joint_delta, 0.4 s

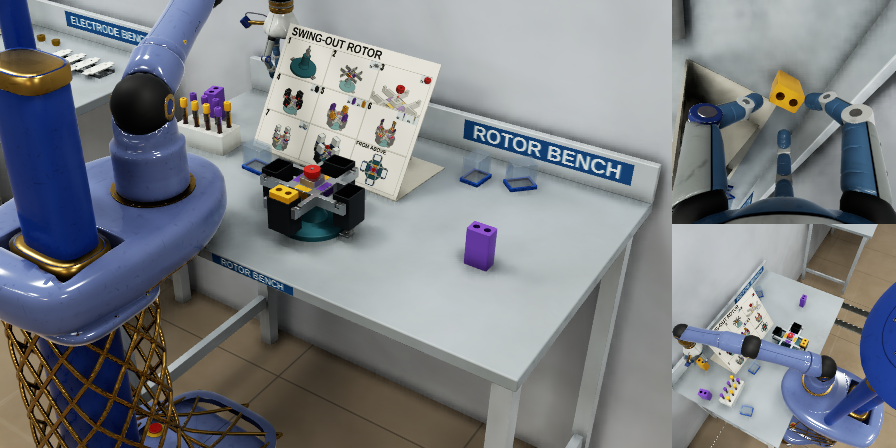R joints -23 63 -22 44 21 76 11, 674 167 130, 0 1 -100, 100 -6 0, 54, tips 0 -35 146, 30 18 147, -30 17 147. Torso joints 593. Base. Camera -905 -1103 943, 69 49 -53, 57 -82 -1

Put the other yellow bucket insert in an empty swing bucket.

R501510503506500484495499t500500500i500500500m500500500 B500500500
